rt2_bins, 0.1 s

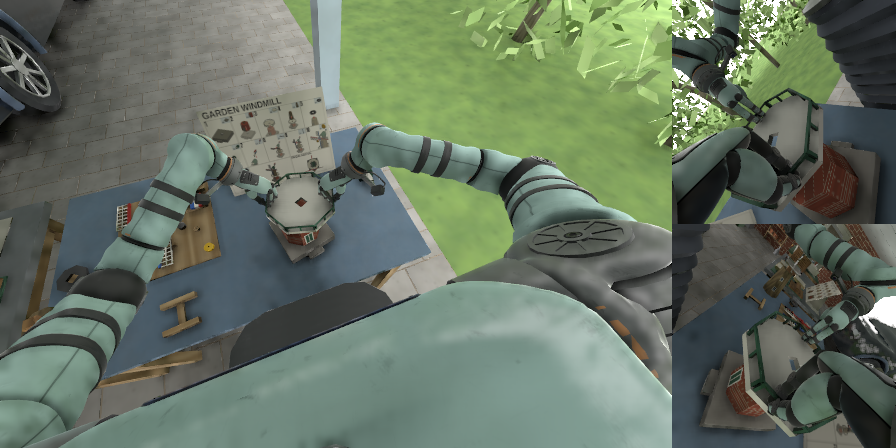R 399 -138 224, 2 -3 -100, 29 96 -2, 0, tips 13 34 104, 18 40 105, 4 44 105. L 448 30 220, 1 -3 -100, 30 95 -3, 0, tips 15 -35 103, 17 -41 105, 4 -38 104. Base. Head -20 60. Camera 75 -24 733, 43 -17 -88, -34 -94 1

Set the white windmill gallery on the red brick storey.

0 127 133 125 128 128 117 255 128 128 128 128 128 128 128 128 128 135 130 126 127 128 116 255 128 128 128 128 128 128 128 128 128 128 128 128 128 128
